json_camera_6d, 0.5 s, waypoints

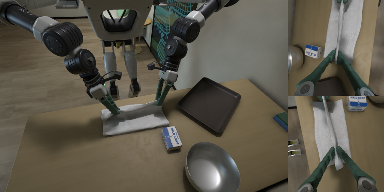R -125 67 612, 35 72 59, 24 54 -80, 4. L 68 32 658, -27 92 29, -24 -36 90, 2. Camera 1429, 7 -68 -73
{"right": {"position": [-0.125, 0.067, 0.612], "rotation": [0.905, -0.425, -0.017, 0.240, 0.543, -0.805], "gripper": 0.004}, "left": {"position": [0.068, 0.032, 0.658], "rotation": [-0.933, -0.172, -0.317, -0.240, -0.359, 0.902], "gripper": 0.002}}

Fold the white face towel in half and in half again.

{"right": {"position": [-0.106, 0.070, 0.530], "rotation": [0.908, -0.418, -0.025, 0.245, 0.579, -0.778], "gripper": 0.001}, "left": {"position": [0.088, 0.034, 0.571], "rotation": [-0.919, -0.155, -0.363, -0.246, -0.494, 0.834], "gripper": 0.000}}
